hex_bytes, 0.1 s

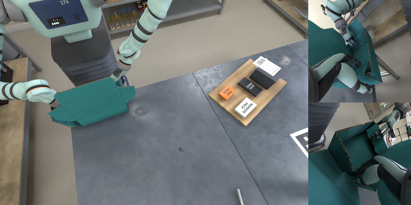R -371 683 311, -8 95 -30, 92 19 33, 0, tips 13 32 104, 18 42 105, 5 43 104. L -197 667 456, -5 100 -5, 67 7 74, 66, tips 12 0 104, 18 -79 106, 4 -80 105. Base. Camera 1483, -1 88 47, 100 2 0

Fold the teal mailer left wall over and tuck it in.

800800800800800800FFF80080080080080080080080080082A7FD7F581C7F17BA2F0800800800800800800800800800800800800
